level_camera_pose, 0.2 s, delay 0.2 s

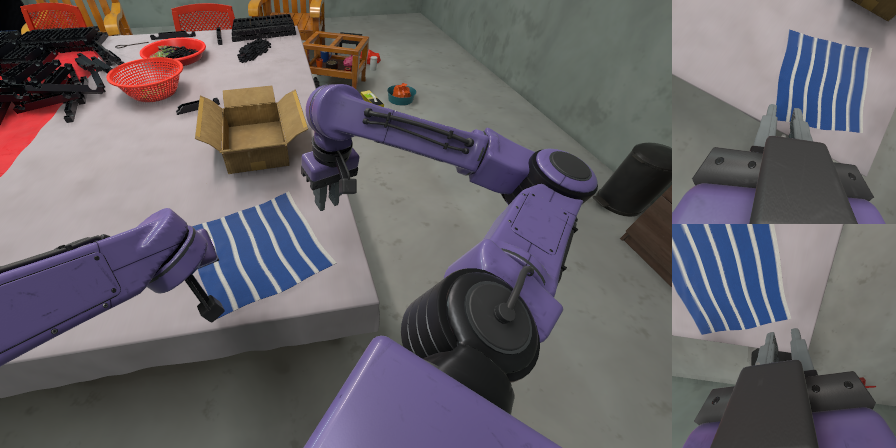R -19 454 483, -8 99 11, 87 2 49, 22. L -253 452 326, -28 81 51, 87 0 49, 22. Camera 656, 0 74 68, 100 0 0
R495614371492599511587502549022 L437613332472581551587500549022

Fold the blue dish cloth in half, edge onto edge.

R496624371492599511587502548022 L437624331
